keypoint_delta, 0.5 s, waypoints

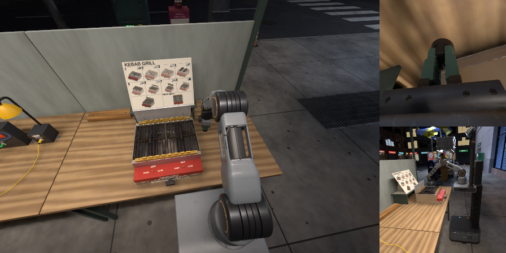R 101 713 594, 0 100 0, -7 0 -100, 11. Base. Head -8 50. Camera 802, 0 77 64, 100 0 0

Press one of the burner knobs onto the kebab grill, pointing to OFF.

R477388408509501486491501514 B500500500
